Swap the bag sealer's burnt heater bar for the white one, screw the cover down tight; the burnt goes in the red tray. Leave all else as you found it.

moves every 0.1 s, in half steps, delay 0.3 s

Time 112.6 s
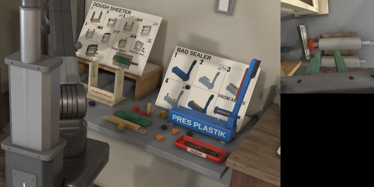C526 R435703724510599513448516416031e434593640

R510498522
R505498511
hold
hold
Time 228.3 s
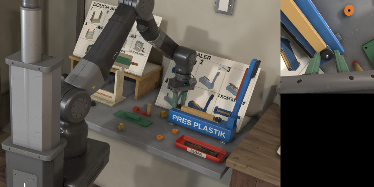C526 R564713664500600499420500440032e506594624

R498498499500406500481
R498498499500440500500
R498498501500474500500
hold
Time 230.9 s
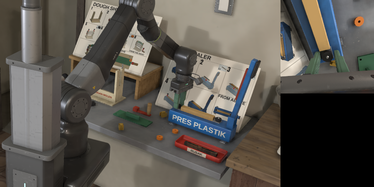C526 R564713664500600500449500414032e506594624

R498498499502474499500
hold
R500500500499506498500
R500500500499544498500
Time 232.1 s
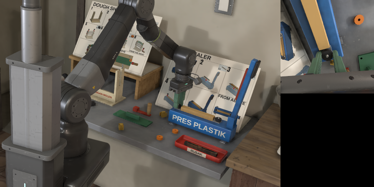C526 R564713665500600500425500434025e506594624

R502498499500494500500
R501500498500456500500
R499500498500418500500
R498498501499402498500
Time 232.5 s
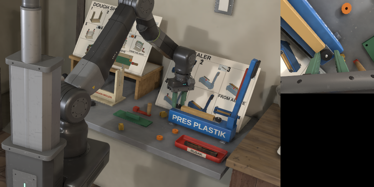C526 R563713664500600500409500458031e506594624

R496498501499400498500
R498498499500400500500
R498498499500404500481
R498498499500438500500
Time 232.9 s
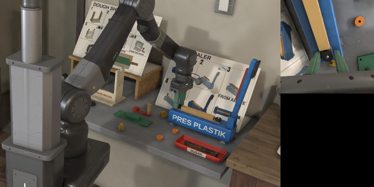C526 R564713664501600500449500414032e506594624

R498498499500476500500
R499498498500494500500
R499498498500504500500
R499498498500542500500
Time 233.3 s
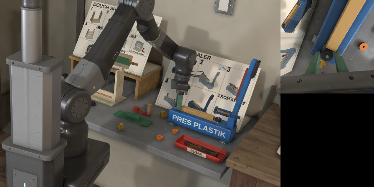C526 R564713665500600500503500400028e506594624

R499498498500580500500
R498498499500598500500
R498498499500606500500
R498498499500608500500
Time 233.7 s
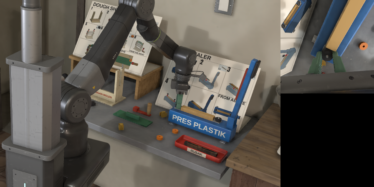C526 R564713665500600500483500402023e506594624

R498498499500600500500
R498498499500562500500
R498498499500524500500
hold
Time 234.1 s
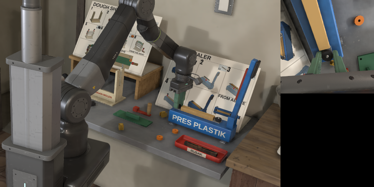C526 R564713664500600500420500440026e506594624

hold
R499498498499504498515
R499498498499506498508
R499498498500506500500
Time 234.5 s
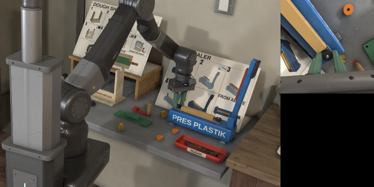C526 R564713664500600500410500456024e506594624

R499498498500496500500
R501498498500460500500
R504498501500420500500
R498498499500402500500
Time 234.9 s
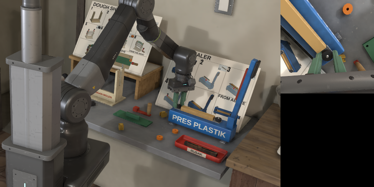C526 R563713664500600500409499458037e506594624

R496498499502400499500
R498498499502400499500
R498498499499404498481
R498498499499438498500
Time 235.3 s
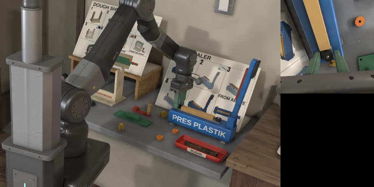C526 R564713664500600500449500414032e506594624

R495496497500474500500
hold
R498496499500504500500
R498496499500542500500
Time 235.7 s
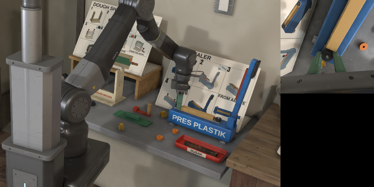C526 R564713665501600500501500400025e506594624

R498496499500582500500
R498498499500602500500
R498498499500604500500
R498498499500602500500
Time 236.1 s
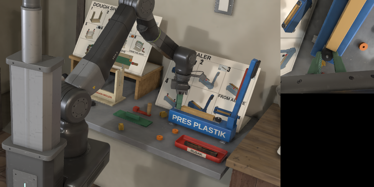C526 R564713665500600500483500401026e506594624

R498498499500598500500
R498498499500562500500
R497498497500524500500
hold
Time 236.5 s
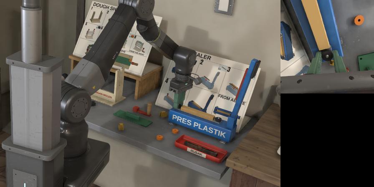C526 R564713665500600500426500433026e506594624

hold
R498498499500500500512
hold
hold
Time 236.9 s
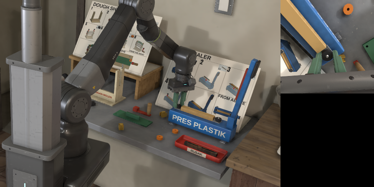C526 R564713664500600500410500456024e506594624

hold
hold
hold
R501494498
R502480499
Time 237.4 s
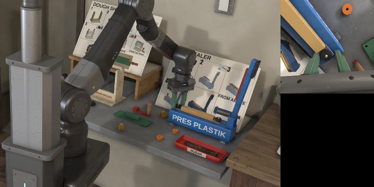C526 R563713664500600500410500456036e506594624

R500462500499500498540
R497436495499500498540
R491420490500500500540
R478414479500500500534
R464416466
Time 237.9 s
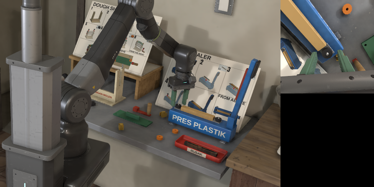C526 R563708664500600500410500457068e503590621

R449428450
R444444438
R446458440
R453468448
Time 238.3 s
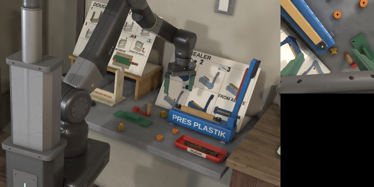C526 R559691660500600500410500457110e496582614

R463476462
R474482474
R485490483
R492494492
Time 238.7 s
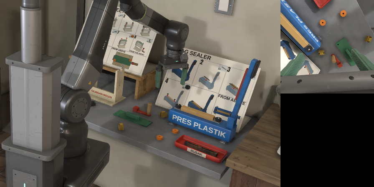C526 R547681647501600500410500456110e484571600

hold
R498498499
hold
hold
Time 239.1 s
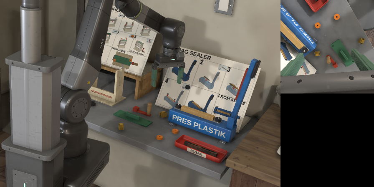C526 R545679644500600500410500456110e482570598

hold
hold
hold
hold
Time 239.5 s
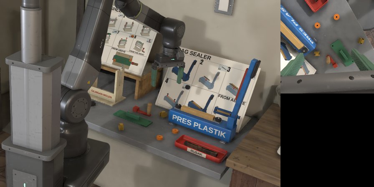C526 R545679644500600499410500456110e482570598

hold
hold
hold
